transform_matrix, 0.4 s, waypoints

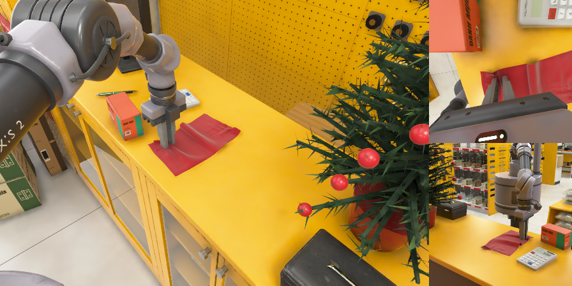R 638 -102 999, 0 0 -100, 74 -67 0, 13. Camera 8 -246 1580, 74 1 -68, 5 -100 4
matrix: 0.672 0.741 -0.002 0.638 0.741 -0.672 -0.003 -0.102 -0.004 0.000 -1.000 0.999; gripper: 0.013

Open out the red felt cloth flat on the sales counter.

matrix: 0.671 0.742 -0.003 0.633 0.742 -0.671 -0.001 -0.094 -0.002 -0.002 -1.000 0.997; gripper: 0.031
